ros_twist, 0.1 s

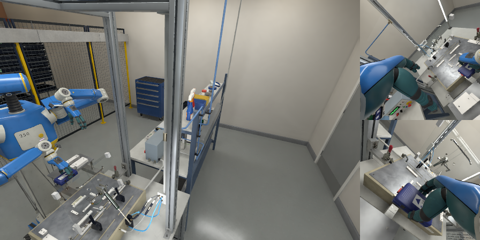R 438 -16 1091, 0 0 -100, 100 8 0, 58, tips 15 11 125, 21 84 125, 4 85 125. L 382 167 1354, 0 0 -100, -100 0 0, 96, tips 15 12 123, 21 -106 124, 4 -106 125. Base. Camera 1418 -423 1930, -37 81 -45, 90 44 5

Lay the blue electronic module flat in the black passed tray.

right_twist: {linear: {x: 0.000, y: -0.012, z: 0.000}, angular: {x: 0.00, y: 0.00, z: 0.00}}
right_gripper: {position: 0.044}
right_thumb: {thumb_x: 0.000, thumb_y: 0.000, thumb_z: 0.000}
right_index: {index_x: 0.000, index_y: 0.000, index_z: 0.000}
right_middle: {middle_x: 0.000, middle_y: 0.000, middle_z: 0.000}
left_twist: {linear: {x: 0.000, y: -0.011, z: 0.001}, angular: {x: 0.00, y: 0.00, z: 0.00}}
left_gripper: {position: 0.096}
left_thumb: {thumb_x: 0.000, thumb_y: 0.000, thumb_z: 0.000}
left_index: {index_x: 0.000, index_y: 0.000, index_z: 0.000}
left_middle: {middle_x: 0.000, middle_y: 0.000, middle_z: 0.000}
cmd_vel: {linear: {x: -0.001, y: 0.023}, angular: {z: 0.00}}
